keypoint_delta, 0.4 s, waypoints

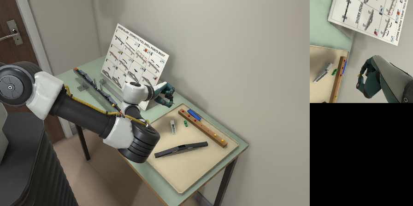R 80 775 836, 82 56 -12, 13 3 99, 0, tips 18 35 106, 19 54 108, 6 43 72, -10 40 64, -20 37 59. Base. Camera 916, 0 68 73, 100 0 0

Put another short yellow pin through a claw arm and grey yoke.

R501501501t501502499i500497498m500500500r500500500l501500500 B489509535
